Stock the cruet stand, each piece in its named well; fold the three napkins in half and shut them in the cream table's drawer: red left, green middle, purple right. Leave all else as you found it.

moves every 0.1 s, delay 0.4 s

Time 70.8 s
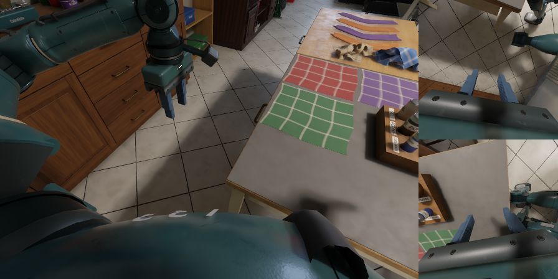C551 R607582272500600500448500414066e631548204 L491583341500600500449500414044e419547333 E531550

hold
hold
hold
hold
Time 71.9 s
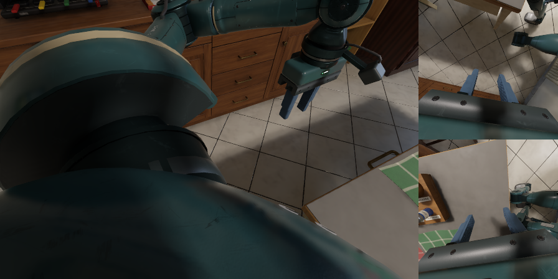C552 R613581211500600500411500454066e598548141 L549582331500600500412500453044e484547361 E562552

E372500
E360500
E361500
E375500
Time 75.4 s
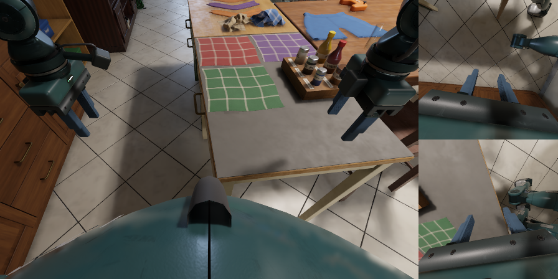C552 R571581320500600500499500400066e628548275 L436582320500600500500500400044e380547275 E500552

B501537477
B501537478
B501536479
B500535479
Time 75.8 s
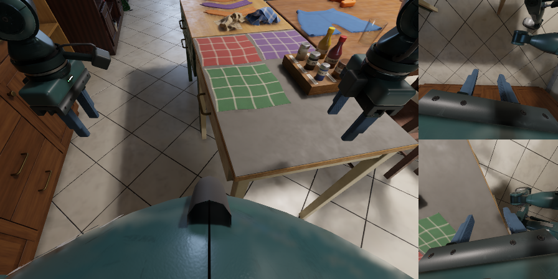C552 R571581320500600500499500400066e628548275 L436582320500600500500500400044e380547275 E500552

B500532480
B501530482
B501528483
B500527484
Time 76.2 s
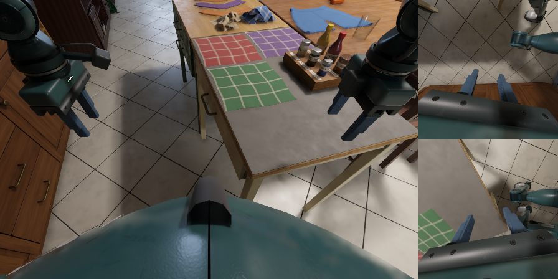C552 R571581320500600500499500400066e628548275 L436582320500600500500500400044e380547275 E500552

B500524485
B500521487
B500518489
B500516491
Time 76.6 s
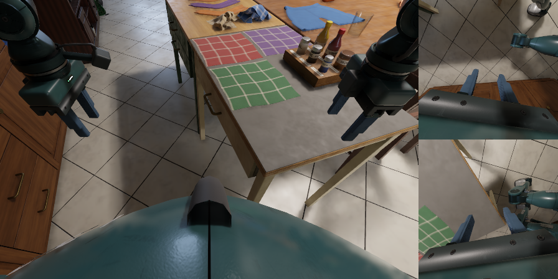C552 R571581320500600500499500400066e628548274 L436582320500600500500500400044e379547275 E500552

B500513493
B500510494
B500506496
B500503498
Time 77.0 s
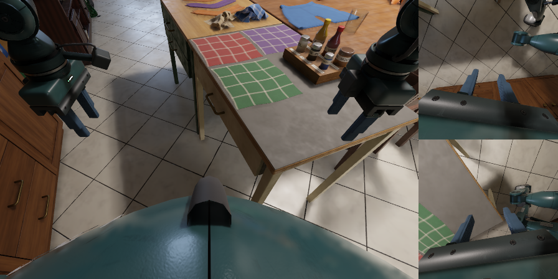C552 R571581320500600500499500400066e627548274 L436582320500600500500500400044e379547276 E500552

hold
hold
hold
B501501499
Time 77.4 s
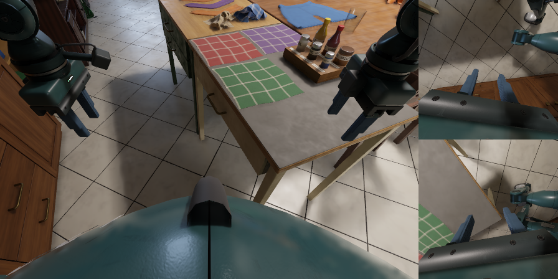C552 R571581320500600500499500400066e627548274 L436582320500600500500500400044e378547276 E500552

B502504495
B505508491
B508513486
B510517482
B513520478
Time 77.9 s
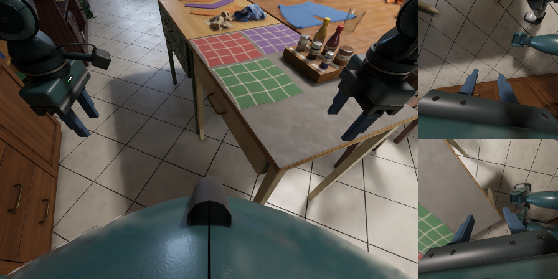C552 R571581320500600500499500400066e627548274 L436582320500600500500500400044e378547276 E500552

B515523474
B517526470
B519529467
B520531465
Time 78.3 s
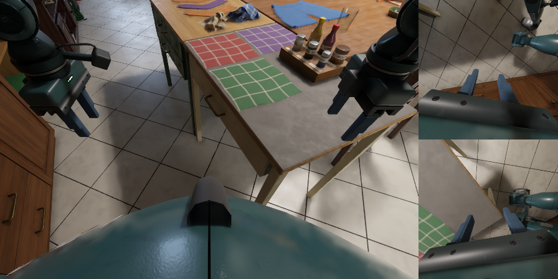C552 R571581320500600500499500400066e627548274 L436582320500600500500500400044e379547275 E500552

B521532463
B523534460
B524536458
B525537457
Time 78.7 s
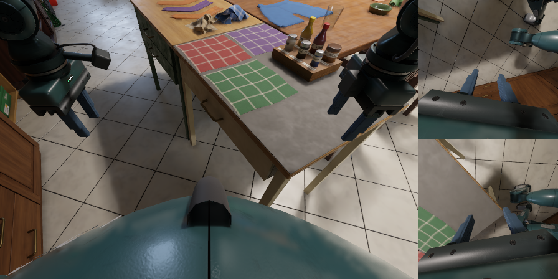C552 R571581320500600500499500400066e628548274 L436582320500600500500500400044e379547274 E500552

B525537457
B524536458
B524536458
B523535460
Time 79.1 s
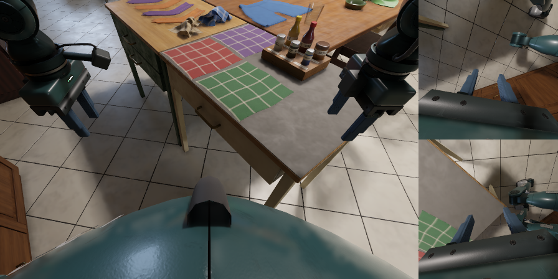C552 R571581320500600500499500400066e628548274 L436582320500600500500500400044e379547273 E500552

B522534461
B521532463
B520530466
B518528468
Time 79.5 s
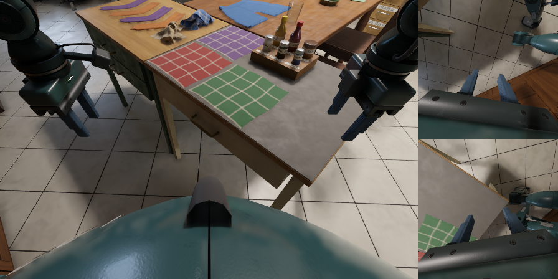C552 R571581320500600501499501400066e628548274 L436582320500600500500500400044e379547273 E500552

B516525472
B514522475
B512518479
B509515483
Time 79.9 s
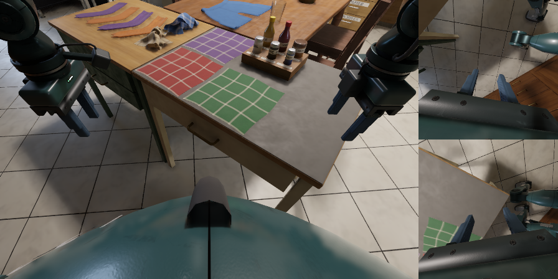C552 R571581320500600500499500400066e628548274 L436582320500600500500500400044e379547274 E500552

B506511488
B504507493
B502503496
B500502498
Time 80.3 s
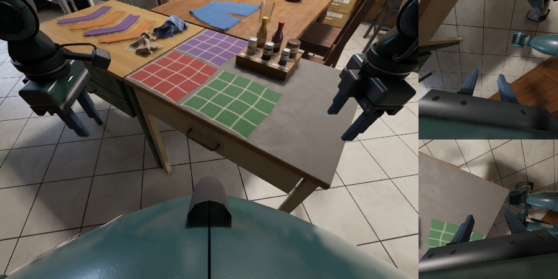C552 R571581320500600500499500400066e627548274 L436582320500600500500500400044e379547275 E500552

B499504496
B499508493
B499512489
B499515486
